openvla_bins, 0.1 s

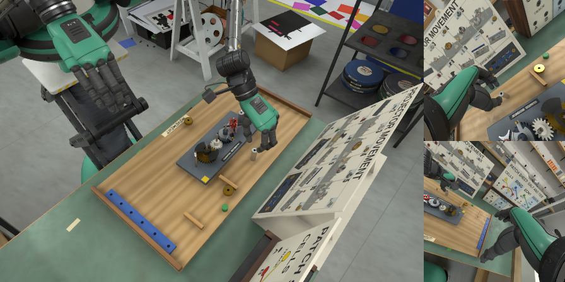R -207 -109 587, -1 61 79, 71 56 -42, 96, tips 15 -12 123, 21 106 124, 4 106 125, -13 107 122, -28 104 102. L 117 5 803, 2 64 77, -71 -53 46, 25, tips 15 -26 125, 24 -67 125, 6 -67 125, -10 -40 66, -21 -39 60. Base. Camera 724, 1 -61 -79

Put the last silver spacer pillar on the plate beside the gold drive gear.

128 128 128 128 128 128 255 128 128 128 128 128 128 128 128 128 128 128 128 128 128 128 127 131 133 128 128 128 68 128 128 128 128 128 128 128 128 128 128 128 128 128 128 128 128 128 128
